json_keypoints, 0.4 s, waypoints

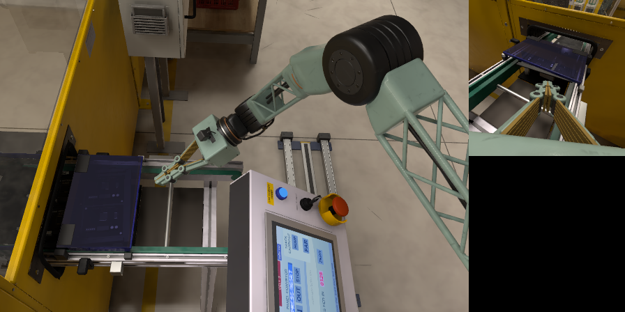R 683 706 137, -28 76 -59, 94 34 -1, 0. Camera 88 595 1171, 55 -8 -83, -3 -100 8
{"arm": {"points": [716.4, 615.2, 207.3, 673.2, 702.6, 136.7, 692.0, 709.4, 136.5]}}

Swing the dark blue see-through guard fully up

{"arm": {"points": [713.1, 619.9, 202.1, 671.8, 708.4, 131.6, 690.7, 714.9, 131.6]}}
